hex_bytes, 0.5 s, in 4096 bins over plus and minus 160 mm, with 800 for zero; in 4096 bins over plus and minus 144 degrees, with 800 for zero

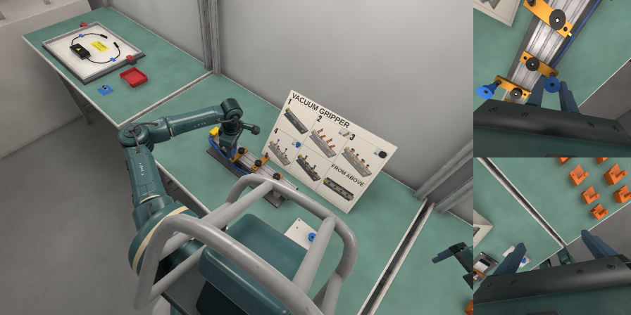R 503 647 131, 0 100 0, 32 0 -95, 110. L -14 792 631, 0 100 0, -40 1 -92, 28. Base. Camera 923, 0 80 60, 100 0 0

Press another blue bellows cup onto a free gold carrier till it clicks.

80080080080080080000080180188F800800800FFF800800800
